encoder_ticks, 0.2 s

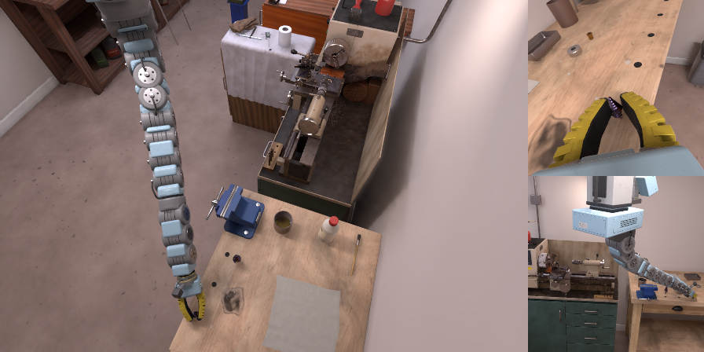R joints 16 19 3 1 17 -3 -14, 885 -297 33, 77 -29 -57, -35 -94 0, 17. Torso joints 578. Base. Camera 1087 -147 1117, -43 29 -86, 56 83 0
2230,2267,2082,2062,2241,2019,1885,17,578,0,0,2048

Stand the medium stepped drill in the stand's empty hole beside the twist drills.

2230,2267,2082,2062,2241,2020,1885,13,578,0,0,2048
